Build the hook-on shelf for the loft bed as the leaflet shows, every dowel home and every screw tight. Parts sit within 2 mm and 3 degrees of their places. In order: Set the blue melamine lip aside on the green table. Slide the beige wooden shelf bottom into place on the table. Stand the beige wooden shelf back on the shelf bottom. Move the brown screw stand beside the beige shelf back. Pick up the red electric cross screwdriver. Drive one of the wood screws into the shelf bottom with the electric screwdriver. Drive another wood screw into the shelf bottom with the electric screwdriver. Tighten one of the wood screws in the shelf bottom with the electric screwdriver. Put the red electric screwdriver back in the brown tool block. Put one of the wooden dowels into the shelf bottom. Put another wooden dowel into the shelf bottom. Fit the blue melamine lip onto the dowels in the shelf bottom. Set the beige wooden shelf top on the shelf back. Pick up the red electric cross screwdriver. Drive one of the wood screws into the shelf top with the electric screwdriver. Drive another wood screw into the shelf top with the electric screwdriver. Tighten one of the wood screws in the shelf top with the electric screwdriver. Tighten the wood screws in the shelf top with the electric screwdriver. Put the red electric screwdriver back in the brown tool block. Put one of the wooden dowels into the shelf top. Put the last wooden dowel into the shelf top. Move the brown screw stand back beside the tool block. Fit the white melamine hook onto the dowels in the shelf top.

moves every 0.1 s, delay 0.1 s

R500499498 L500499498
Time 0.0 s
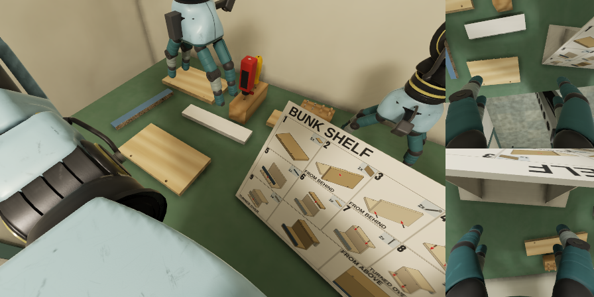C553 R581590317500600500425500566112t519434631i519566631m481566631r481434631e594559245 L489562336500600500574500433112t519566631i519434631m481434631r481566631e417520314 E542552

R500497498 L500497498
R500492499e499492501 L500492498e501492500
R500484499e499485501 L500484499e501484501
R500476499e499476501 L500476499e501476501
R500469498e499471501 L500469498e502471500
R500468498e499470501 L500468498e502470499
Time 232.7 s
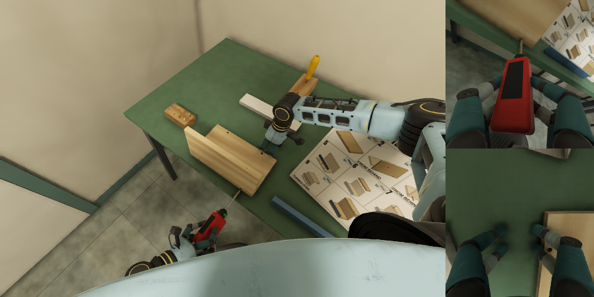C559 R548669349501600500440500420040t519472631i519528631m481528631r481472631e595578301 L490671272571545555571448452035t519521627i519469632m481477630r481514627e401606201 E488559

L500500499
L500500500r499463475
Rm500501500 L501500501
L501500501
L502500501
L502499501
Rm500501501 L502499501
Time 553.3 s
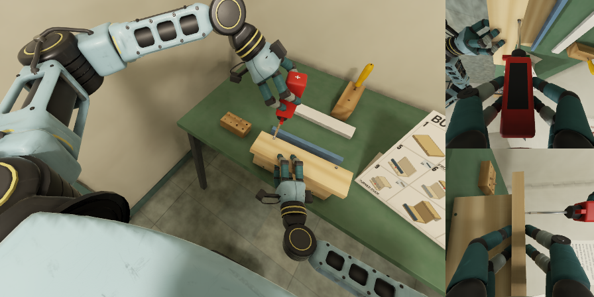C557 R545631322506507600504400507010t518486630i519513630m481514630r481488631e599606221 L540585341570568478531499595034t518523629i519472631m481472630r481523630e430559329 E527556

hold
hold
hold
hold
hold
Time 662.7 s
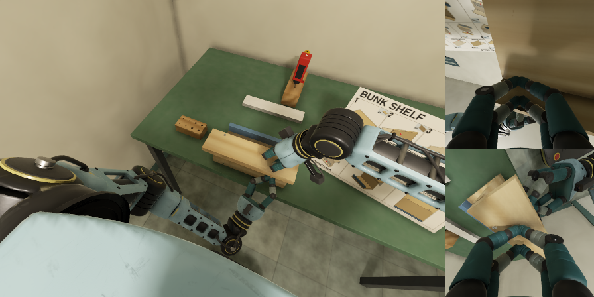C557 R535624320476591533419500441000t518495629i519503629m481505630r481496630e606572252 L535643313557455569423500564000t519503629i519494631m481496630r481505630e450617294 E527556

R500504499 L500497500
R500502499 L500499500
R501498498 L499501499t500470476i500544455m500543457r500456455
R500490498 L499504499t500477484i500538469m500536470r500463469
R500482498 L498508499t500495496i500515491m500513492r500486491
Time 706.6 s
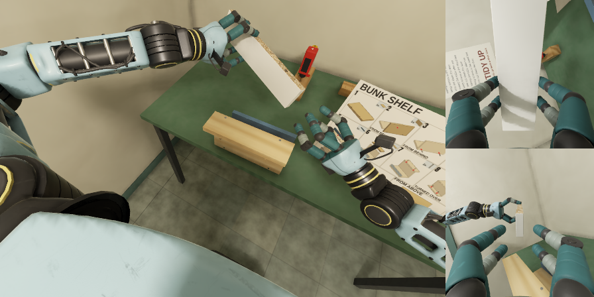C557 R550589325445476580577524560041t519471631i519529631m481529631r481471631e619580216 L513573376578526557465594505052t518533630i519464631m481466631r481533631e404557316 E527556

B474497554
B478498545
L501499498 B483498536
B488499526
B492499515
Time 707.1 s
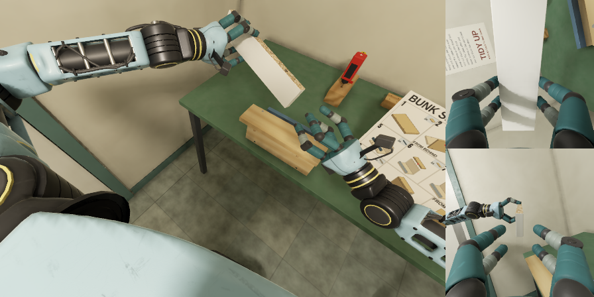C557 R550589325445476580577524560041t519471631i519529631m481529631r481471631e619580217 L513573376578526557465594505052t518533630i519464631m481466631r481533631e402557314 E527556

hold
hold
hold
hold
hold
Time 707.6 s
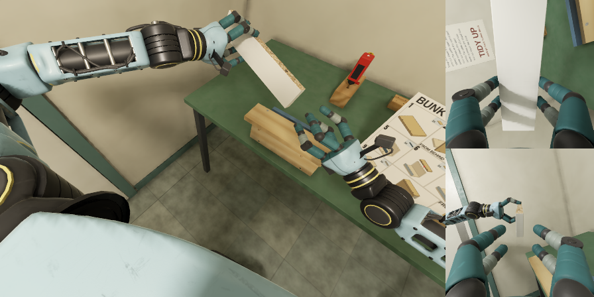C557 R550589325445476580577525560041t519471631i519529631m481529631r481471631e618580217 L513573376578527557465594505052t518533630i519464631m481466631r481533631e401557312 E527556

R495497503
R492496509
R487494516
R484492521500501499500
R483491522
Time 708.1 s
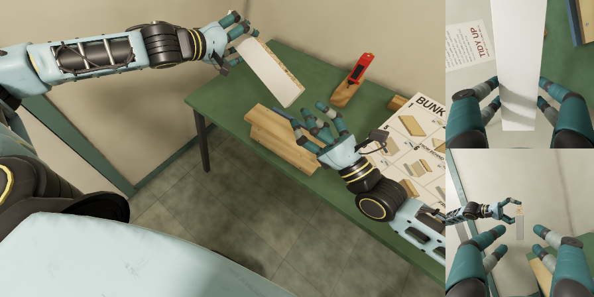C557 R547588328445476580576524560041t519471631i519529631m481529631r481471631e617582220 L513573376578526557465594505052t518533630i519464631m481466631r481533631e401557312 E527556

R484491521
R485492519
R487493517
R489495513
R493496510
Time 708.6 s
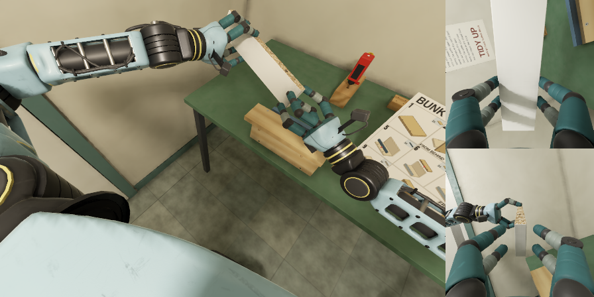C557 R541584338446476580577524559041t519471631i519529631m481529631r481471631e612586230 L513573376578526557465594505052t518533630i519464631m481466631r481533631e401557312 E527556

R496497505
R498498501
hold
R500499498
hold
hold
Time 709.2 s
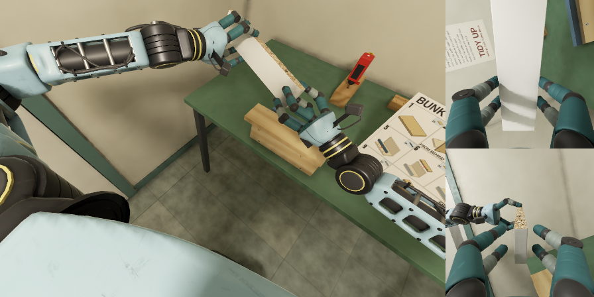C557 R539584340446476581577524559041t519471631i519529631m481529631r481471631e611587231 L513573376578526557465594505052t518533630i519464631m481466631r481533631e401557312 E527556

Rt500505500i500496500m500495500r500504500
hold
Rt500505500i500496500r500504500
Rt500505500i500496500m500495500r500504500
Rt500505500i500496500r500504500
Rt500505500i500496500m500496500r500504500
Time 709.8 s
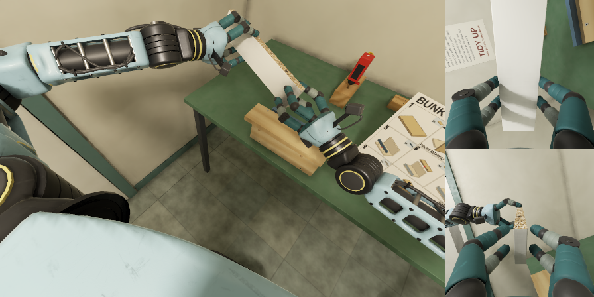C557 R539584340446476581577524559029t519478631i519524631m481523631r481476631e611587231 L513573376578526557465594505052t518533630i519464631m481466631r481533631e401557312 E527556

Rt500505500i500496500m500496500r500504500
Rt500504500i500496500m500496500r500504500
Rt500505500i500496500m500496500r500504500
Rt500505500i500496500m500496500r500504500
Rt500505500i500496500m500496500r500504500
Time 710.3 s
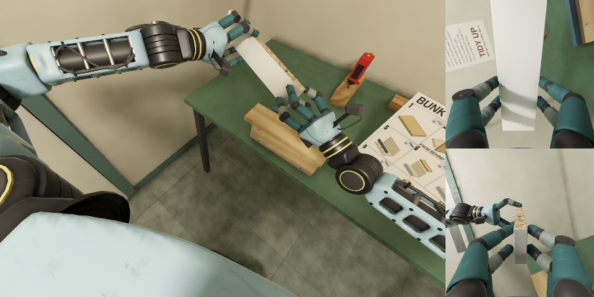C557 R539584340446476581577524559017t519485631i519518631m481518631r481482631e611587231 L513573376578526557465594505052t518533630i519464631m481466631r481533631e401557312 E527556

Rt500499500i500501500m500501500r500504500
Rt500507497i500491497m500490497r500508497
Rt500521489i500470484m500469484r500528485
Rt500532479i500455467m500455466r500542468
Rt500535475i500453460m500453458r500544461
Rt500534476m500453459
Rr500543462
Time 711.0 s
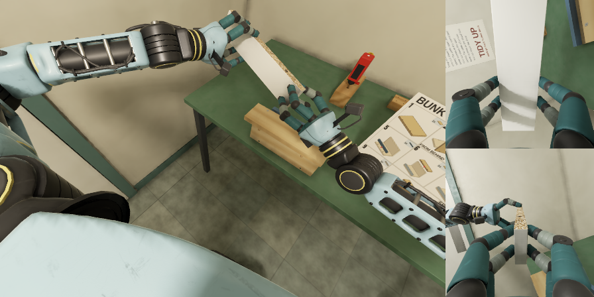C557 R539584340446476581577524559010t519488630i519515630m481515630r481488629e611587231 L513573376578527557465593504053t518533630i519464631m481466631r481533631e401557312 E527556

Lt500471491i500546480m500545480r500456480
Lt500490499i500517497m500517497r500483497
Lt500501500i500499500m500499500r500501500
Lt500503500i500497500m500497500r500503500
Lt500504500i500495500m500495500r500504500
Lt500516500i500483500m500484500r500517500
Lt500519500i500486500m500484500r500519500
Lt500512500i500491500m500490500r500514499
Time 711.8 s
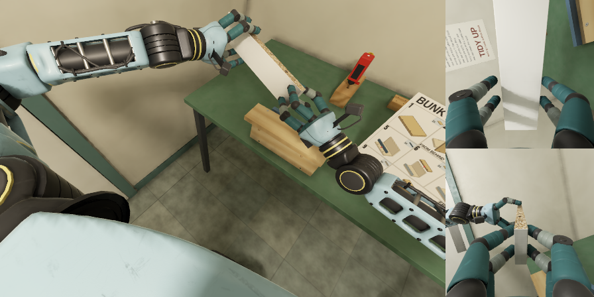C557 R540584340446477581577524559010t519488630i519515630m481515630r481488629e611587231 L513573376578526557465594504075t518545631i519454632m481455631r481544631e401556312 E527556

Lt500502500r500504500
Lr500499500
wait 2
L499499498r500499500
L495498494
L489496490
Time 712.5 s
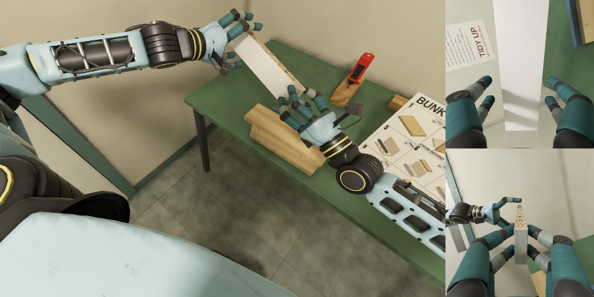C557 R540584340446477581577524559010t519488630i519515630m481515630r481488629e611587231 L513573376578526557465594504087t518551631i519448631m481449631r481552631e401556312 E527556

L481492484
L475490480
L475490480
L480492483
L488495489
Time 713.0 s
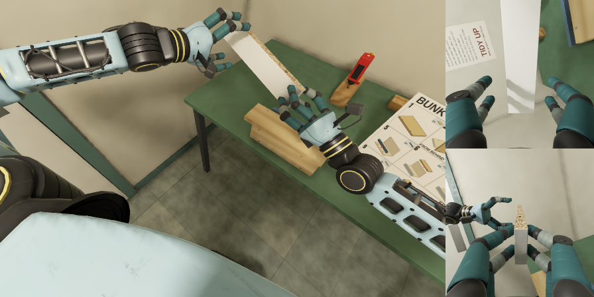C557 R540584340446477581577524559010t519488630i519515630m481515630r481488629e611587231 L504570370578526557465594504087t518551631i519448631m481449631r481552631e394556304 E527556

Rt500533478r500543463
hold
hold
hold
hold
R509500490501500500500 L497503498504501503500
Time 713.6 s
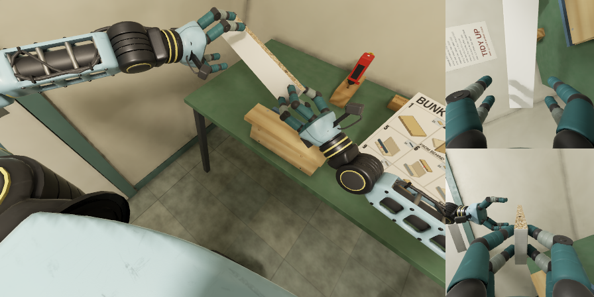C557 R540584340446477581577524559010t519488630i519515630m481515630r481488629e611587231 L502570368578526557465594504087t518551631i519448631m481449631r481552631e392556301 E527556

R519502481 L495508498508502505500t500502500i500499500m500498500r500501500
R533504470501499499500 L491514498514503509500
R542505462501499498500 L490517497517503511500t500502500i500498500m500497500r500502500
R547506457501498498500 L488520497520504512500
R547507454501498497500 L488520496520504513500t500502500i500497500m500498500r500503500
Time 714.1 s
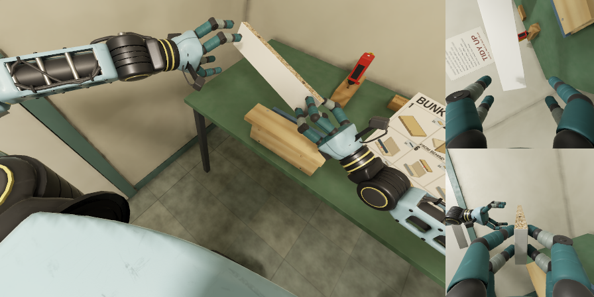C557 R550586330445478581578522559010t519488630i519515630m481515630r481488629e617581223 L499574368577525558456588520090t518553631i519447631m481447631r481553631e390556298 E527556

R545510451501497497500 L488521496520504513500
R543512449501497497500 L489521495520503513500t500502500i500497500m500498500r500503500
R540514447500497497500 L491522495520503513500t500502500
R538517447500497497500 L492522495521503514500t500502500i500498500m500497500r500502500
R533523447500496496500 L493521495520503514500t500502500
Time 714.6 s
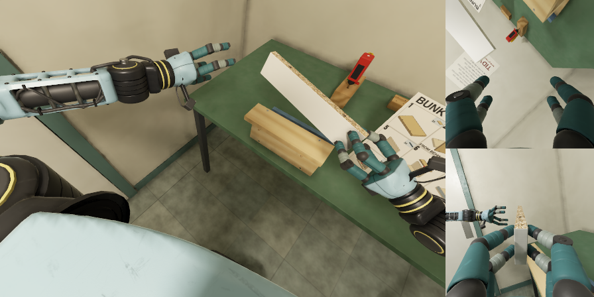C557 R569591310442481579577519561010t519488630i519515630m481515630r481488629e621569202 L495583367576522561444569546096t518556631i519444631m481445631r481556631e388557295 E527556

R526530448501496495500 L494520494520503514500t500502500i500498500m500498500r500502500
R515540452501495493500 L494521493520503514500
R504547459501495493500 L495521493520503514500t500502500i500498500m500498500r500502500
R491554474501494492500 L496521493520503514500
R481557489501494492500e503521524 L497521493520503514500t500502500i500498500m500498500r500502500
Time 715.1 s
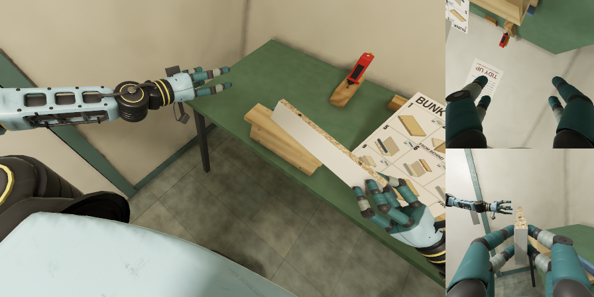C557 R577606291436487576575512565010t519488630i519515630m481514630r481488629e619564190 L492592365575518564435540565101t518559631i519441631m481441631r481559631e388558294 E527556

R474558505500494492500i500454459m500454458 L498521492520503515500
R472555517500495493500 L499521492520502515500t500502500i500498500m500498500r500502500
R473552528500496493500 L500521491520502515500
R476549535500496494500 L500521490519502514500t500502500i500498500m500498500r500502500
R481546541500496494500 L501521489519502514500r500502500
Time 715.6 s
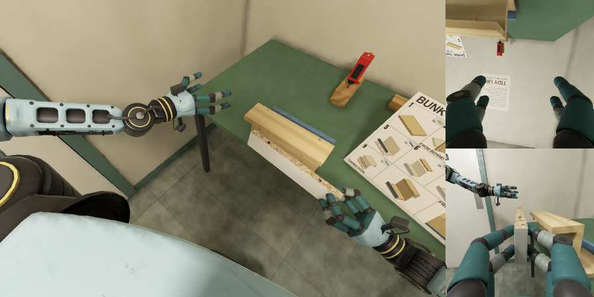C557 R567629295430494571571503571010t519488630i519515630m481514630r481488629e620575203 L492600362574515566433504574107t518562631i519439631m481439631r481561631e389559296 E527556

R486542544500497495500 L502520489519501514500t500502500i500498500m500498500r500502500
R491535541500498495500 L505520489519501515500
R495526535500499496500 L505520488519501515500t500502500i500498500m500498500r500502500
R498515522 L506520488519501515500
L506520487519501515500i500498500m500498500
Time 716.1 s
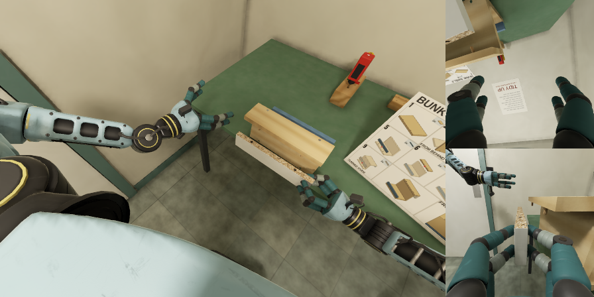C557 R562645312426499567567499574010t519488630i519515630m481514630r481488629e613588223 L493609357572512568437470572112t518565631i519436631m481436631r481564631e392561300 E527556

L507520487519501516500i500499500m500499500r500501500
L509520486519501516500t500501500
L510521485519501516500
L512522485519500516500
L513521485519500515500
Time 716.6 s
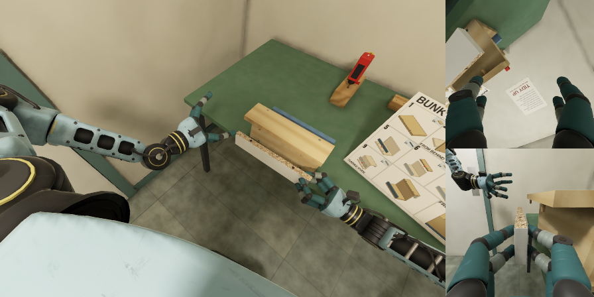C557 R562646314426500568568498574010t519488630i519515630m481514630r481488629e612590225 L497618352571508570449438559112t518566631i519434631m481434631r481566631e397565307 E527556

L513521484519500516500
L514521483518500516500
L514521483518499516500
L515520483518499516500
L516521483518499516500
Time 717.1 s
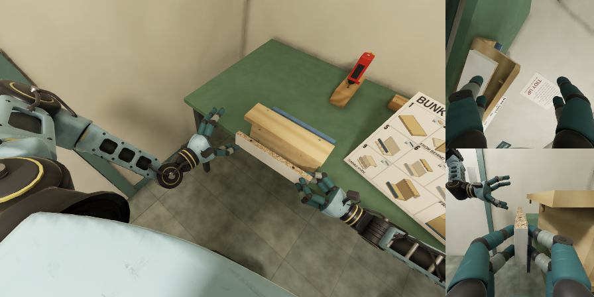C557 R562646313426500568568498574010t519488630i519515630m481514630r481488629e612590225 L503627346569505572465414539112t518566631i519434631m481434631r481566631e407573314 E527556

L517521482518499516500
L519521482518499516500
L520521481518499517500
L520520481517499516500
L517517482515499514500e529520503
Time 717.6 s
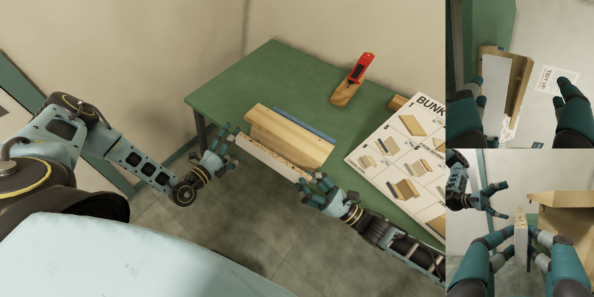C557 R562646313426500568568498574010t519488630i519515630m481514630r481488629e612590225 L510636339567501574487402513112t518566631i519434631m481434631r481566631e418583318 E527556

L514513485512499511500
Rt500532479i500453458m500454458 L509508491508499507500
hold
hold
hold
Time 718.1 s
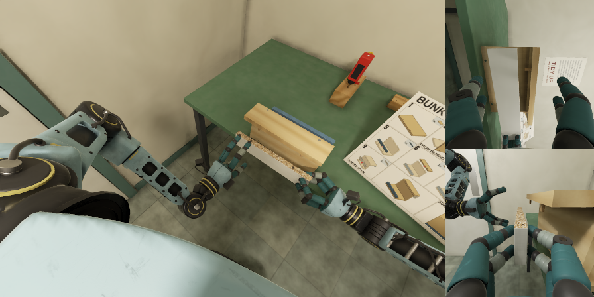C557 R562646313426500568568498574010t519488630i519515630m481514630r481488629e611590225 L515641335566499575499400499112t518566631i519434631m481434631r481566631e427590319 E527556

hold
L499499499
R499499500
L498499499
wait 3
R501498502501499501500
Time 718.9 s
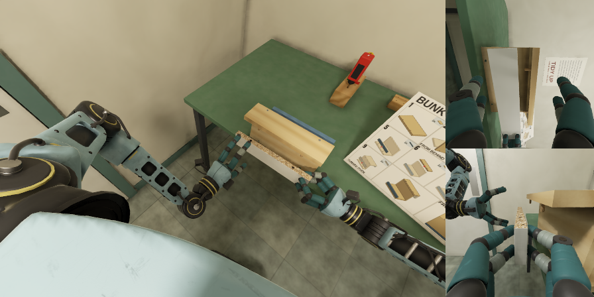C557 R561646314426500568568498574010t519488630i519515630m481514630r481488629e611590225 L515641335566499575499400499112t518566631i519434631m481434631r481566631e427590319 E527556

R504498505502499501500
R508498509503499502500
R510498512503500502500
R510499513503500502500
R509499512503500502500
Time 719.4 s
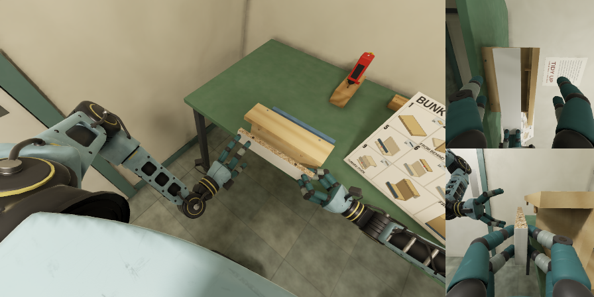C557 R564646317426497567567498574010t519488630i519515630m481514630r481488629e610591228 L515641335566499575499400499112t518566631i519434631m481434631r481566631e427590319 E527556

R509499510
R508498509
R506498507
R504498505
hold
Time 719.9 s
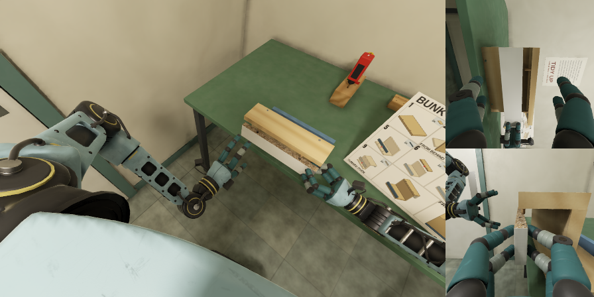C557 R568645321425495566567497575010t519488630i519515630m481514630r481488629e608592232 L514641334566499575499400499112t518566631i519434631m481434631r481566631e427590319 E527556

R501499501
hold
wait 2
L504500504
L510500510
L517500518
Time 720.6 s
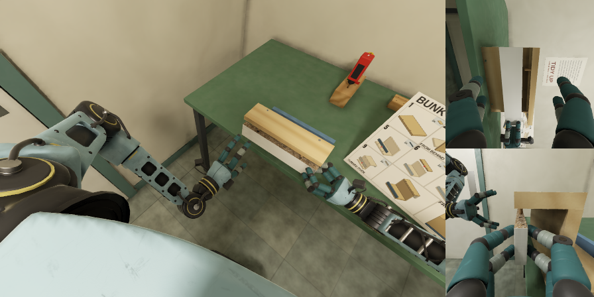C557 R568645322426495567567497574010t519488630i519515630m481514630r481488629e607592233 L515641335566499575499400499112t518566631i519434631m481434631r481566631e427590319 E527556

L522500522
L524499525
L524499525
L522498524e517497506
L519498521
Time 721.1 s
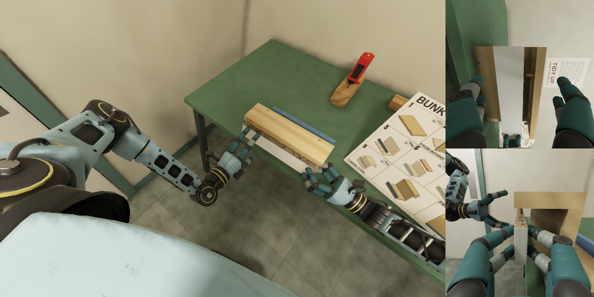C557 R568646322426495567567497574010t519488630i519515630m481514630r481488629e607592233 L524641344566499575499400499112t518566631i519434631m481434631r481566631e433590320 E527556

L515499518
L512500515
L509500511
L506500508
L503499504
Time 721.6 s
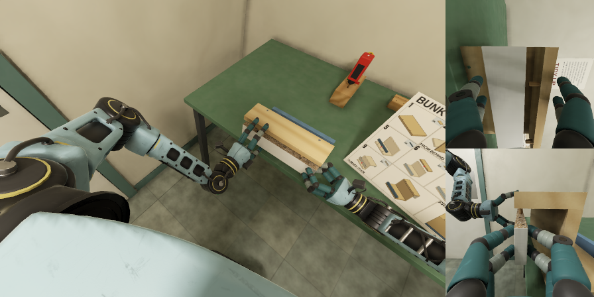C557 R568646322426495567567497574010t519488630i519515630m481514630r481488629e607592233 L530641352566499575499400499112t518566631i519434631m481434631r481566631e438590322 E527556

hold
L500499500
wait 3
Rt500532480i500454457r500543464
L500498499
L500496499
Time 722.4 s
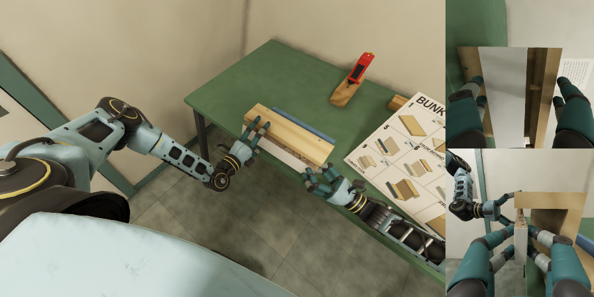C557 R568646322426495567567497574010t519488630i519515630m481514630r481488629e607592233 L531641353566499575499400499112t518566631i519434631m481434631r481566631e439590322 E527556

L499495499
L499495499
R500498499 L498495499
R500497498500500501500 L499495498
L499495498
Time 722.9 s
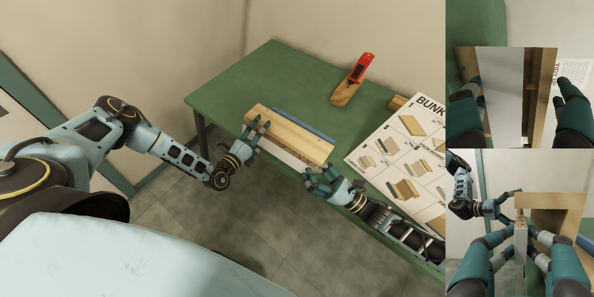C557 R568645322426495567567497574010t519488630i519515630m481514630r481488629e607592233 L531639353566499575499400499112t518566631i519434631m481434631r481566631e438589322 E527556

R500497498
R500497499 L500497499
hold
hold
hold
R500498500 L499499500
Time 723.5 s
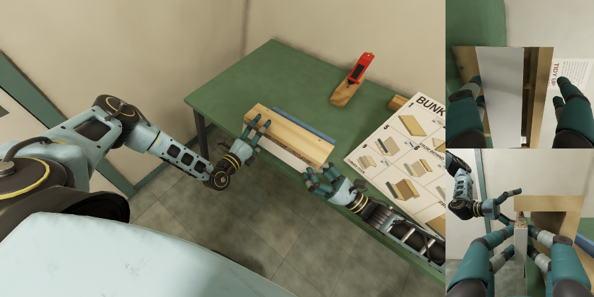C557 R569645322426495567567498574010t519488630i519515630m481514630r481488629e608592232 L531638353566499575499400499112t518566631i519434631m481434631r481566631e438589322 E527556

hold
hold
R499498500
hold
hold
hold
R499499499
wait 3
R499498498 L499498499
hold
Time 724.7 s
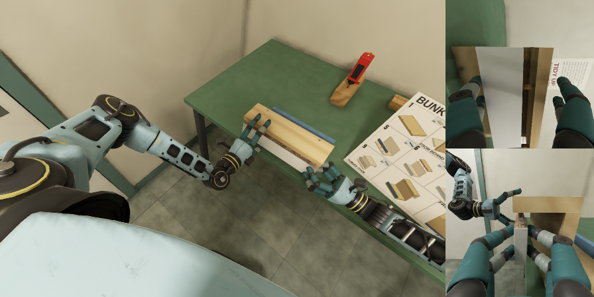C557 R569644322426495567567498574010t518488630i519515630m481514630r481488629e608592232 L531638353566499575499400499112t518566631i519434631m481434631r481566631e438588322 E527556

R500497498 L499497500
L500497500
R499497499
L500498499
hold
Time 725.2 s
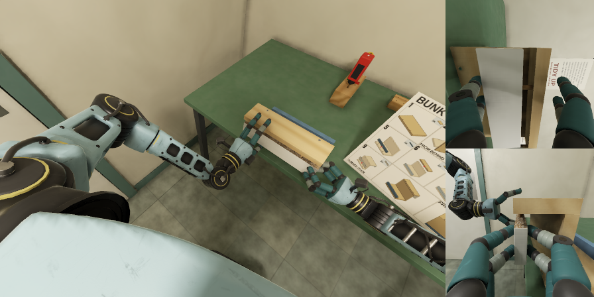C557 R569644322426495567567498574010t518488630i519515630m481514630r481488629e608591232 L531638353566499575499400499112t518566631i519434631m481434631r481566631e437588322 E527556

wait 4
L499501499t500497502i500504502m500504502r500495502
L499502499t500491503i500513504m500514504r500486504
L499503499t500479504i500531505m500532505r500469505
L500502499500500500500t500475503i500540503m500540503r500461502
L501500500t500467501i500554496m500555496r500449494
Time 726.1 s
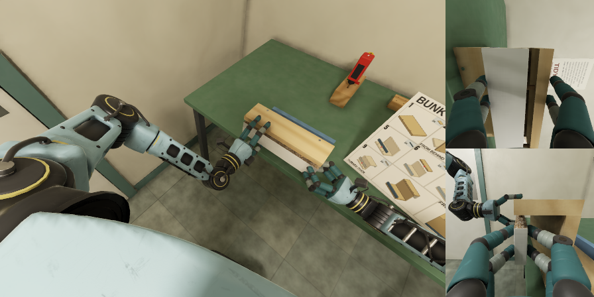C557 R569643322426495567567498574010t519488630i519515630m481514630r481488629e608591232 L531639353566500575500400500088t518551635i519447635m481446634r481549635e438588322 E527556

L501500500t500464497i500562487m500563487r500439485
R500501498 L501501500i500559487m500560487
L501502500i500555487m500556487
R500503499 Lt500468497i500553488m500553488r500442485
Lt500469498i500551490m500552490r500444487
L501502500t500467497i500552488m500553488r500442485
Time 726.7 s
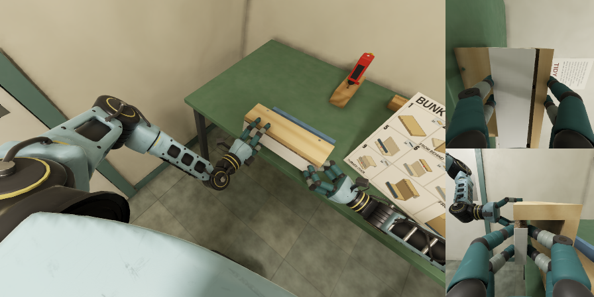C557 R569642323426494567567497574010t519488630i519515630m481514630r481488629e609591233 L531639354566499575499400499076t518547635i519455636m481454636r481547635e438589323 E527556

Lt500466497i500554487m500555487r500440484
L501503500
R500503499
R500502499t500531481i500454456m500454457
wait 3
L501502500
R500502499 L501501500
R500501499 L501500500
R500500499 L500499500
R500500499
R500499499 L501498500
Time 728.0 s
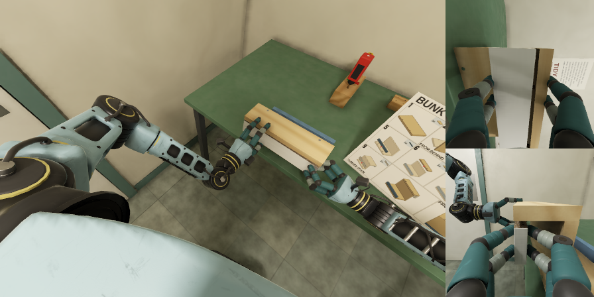C557 R569642323426494567567497574010t519488630i519514630m481514630r481488630e609591232 L531639354566499575500400499075t518547635i519455636m481455636r481547635e438589323 E527556

hold
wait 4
Rt500517492i500471482m500471483r500526485
Rt500499500i500499500m500499500r500499500
Rt500498500i500502500m500502500r500498500
Rt500496500i500504500m500504500r500496500
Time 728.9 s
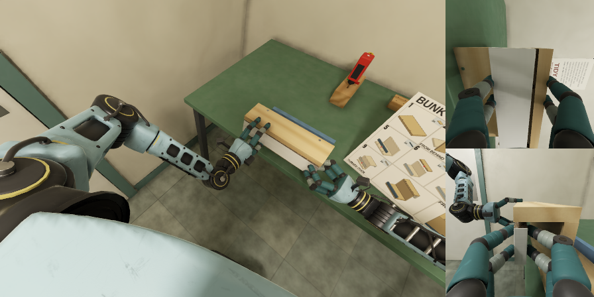C557 R569642322426494567567498574012t519487630i519515630m481515630r481487630e609590232 L531638353566500575500400500075t518546635i519455636m481454636r481546636e438588322 E527556

Rt500492500i500507500m500507500r500493500
Rt500491500i500508500m500508500r500492501
Rt500494501i500505501m500505501r500494501
Ri500501501
hold
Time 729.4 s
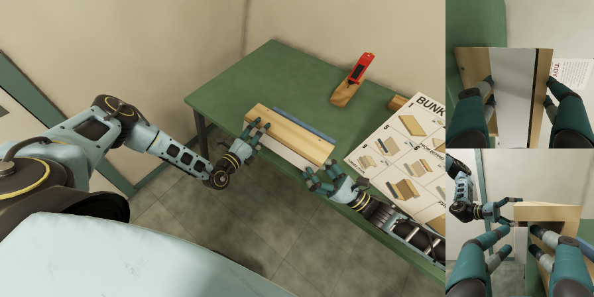C557 R569642322426494567567498574030t519477631i519524631m481523631r481478631e609590232 L531638353566500575500400500075t518546635i519455636m481455636r481546636e438588322 E527556

hold
R502500497
R506500493
R512500487
R518500482e506494492
R515500472499501501500t500499500i500501500r500499501
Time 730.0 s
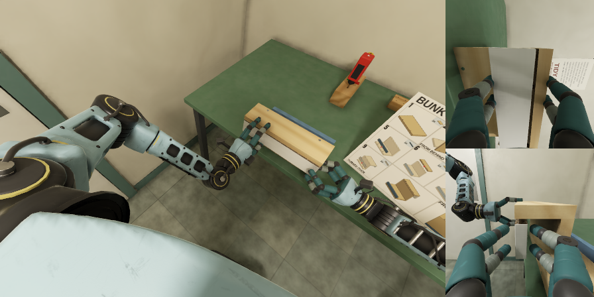C557 R571642320426494567567498574030t519477631i519523631m481524631r481477631e610590230 L531638353566500575500400500075t518546635i519455636m481455636r481546636e438588322 E527556

R505500459498502503500
R495500456496506506500t500498500i500502500m500502500r500497500
R490499465494510510500i500502500
R490499479491514513500t500497500i500503500m500503500r500497500
R490499487490516515500
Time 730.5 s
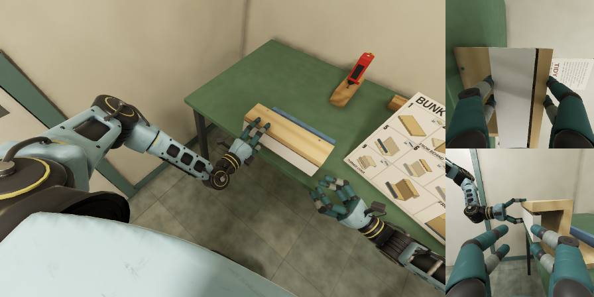C557 R572642305434493575574509567035t519474631i519526631m481526631r481474631e615587216 L531639353566500575500400500074t518546635i519455636m481455636r481546636e438589322 E527556

R490499490490516516500t500497500i500504500m500503500r500497500
R490499491490516516500
R490499491490516516500t500496500i500504500m500504500r500496500
R490499491490517515500t500497500
R489499491490517516500t500495500i500505500m500505500r500495500
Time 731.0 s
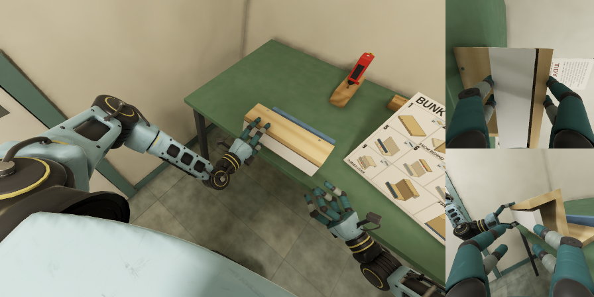C557 R569642302453492588582534547043t519470631i519530631m481529631r481471631e615588209 L531639353566500575500400500074t518546635i519455636m481455636r481546636e438589322 E527556

R488499491491517516500
R486498491493517517500t500494500i500506500m500506500r500493500e494509490
R485498491494517517500r500495500
R484499491495517518500t500493500i500508500m500508500r500492500
R484499492496517518500
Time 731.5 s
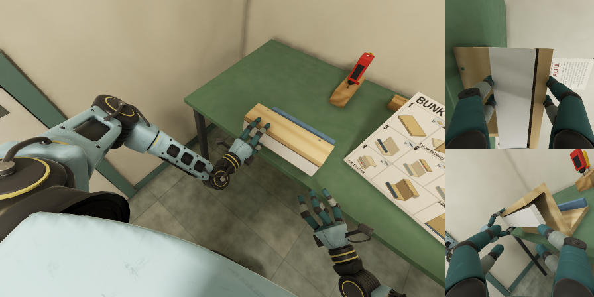C557 R564642299478494597579557521057t519463631i519536631m481536631r481464631e612592203 L531639353566500575500400500074t518546635i519455636m481455636r481546636e438589323 E527556

R484499492497517518500t500492500i500509500m500509500r500491500
R483498494498517518500
R484498495499517518500t500491500i500509500m500510500r500491500
R484497497500518518500
R485497500501518518500t500490500i500511500m500511500r500490500
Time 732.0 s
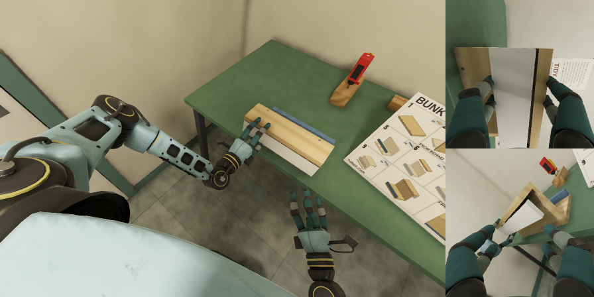C557 R559641297504496600564577501079t519452631i519547632m481548632r481452631e606600202 L531639353566500575500400500074t518546635i519455636m481455636r481546636e438589323 E527556

R485497503502518518500
R486498506502517517500t500490499i500511499m500511499r500489499
R487498509503517517500
R489498512504517517500t500492500i500508500m500508500r500491500e467524516
R490498517505518517500m500505500r500494500
